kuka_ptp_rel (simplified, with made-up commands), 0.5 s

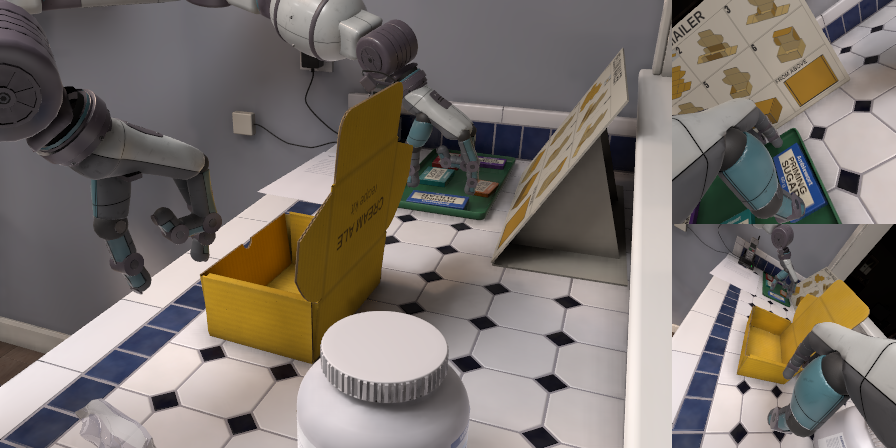R joints 95 47 -68 98 97 -63 -25, 737 -104 166, 3 8 -100, 33 94 8, 31, tips 21 22 154, 22 93 154, 9 54 93. L joints 115 64 -108 81 76 -41 29, 832 527 50, 0 0 -100, -100 -5 0, 54, tips 21 -7 153, 21 -110 155, 9 -54 93. Torso joints 488. Base. Camera 1149 -580 474, -39 82 -41, 90 43 0

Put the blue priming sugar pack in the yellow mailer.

L: PTP_REL {A1 -0.57, A2 0.30, A3 -0.09, A4 0.74, A5 -2.07, A6 0.75, A7 2.54}
L: GRIP(78.4)
L: SET_thumb({thumb_x 0.1, thumb_y 12.3, thumb_z 0.1})
L: SET_index({index_x -0.1, index_y -11.7, index_z -0.9})
